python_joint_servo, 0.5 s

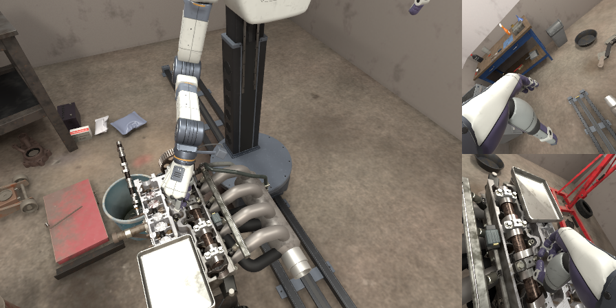R joints -8 14 20 98 -4 -64 34, 429 -480 738, 0 0 -100, 68 -74 0, 0, tips 14 37 106, 19 57 107, 7 45 63, -10 42 56, -22 42 51. L joints 88 3 -49 77 40 -110 50, 624 -13 1259, 0 0 -100, -100 0 0, 96, tips 15 12 123, 21 -106 124, 4 -106 125, -13 -107 122, -28 -104 102. Torso joints 750. Base. Camera 920 -562 1474, -61 29 -74, 44 90 -1
right.servo_j([-0.135, 0.239, 0.353, 1.714, -0.069, -1.112, 0.586])
right.gripper.move(0.000)
right.move_thumb(0.014, 0.037, 0.106)
right.move_index(0.019, 0.057, 0.107)
right.move_middle(0.007, 0.045, 0.063)
right.move_ring(-0.010, 0.042, 0.056)
right.move_little(-0.022, 0.042, 0.051)
left.servo_j([1.541, 0.052, -0.850, 1.342, 0.702, -1.914, 0.869])
left.gripper.move(0.096)
left.move_thumb(0.015, 0.012, 0.123)
left.move_index(0.021, -0.106, 0.124)
left.move_middle(0.004, -0.106, 0.125)
left.move_ring(-0.013, -0.107, 0.122)
left.move_little(-0.028, -0.104, 0.102)
torso.move(0.750)
base.move(0.000, 0.000, 0.000)

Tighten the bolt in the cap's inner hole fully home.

right.servo_j([-0.266, 0.672, 0.174, 1.594, 0.780, -0.796, -0.129])
right.gripper.move(0.002)
right.move_thumb(0.015, 0.035, 0.106)
right.move_index(0.019, 0.058, 0.107)
right.move_ring(-0.009, 0.042, 0.056)
right.move_little(-0.021, 0.041, 0.051)
left.servo_j([1.541, 0.053, -0.850, 1.338, 0.702, -1.911, 0.866])
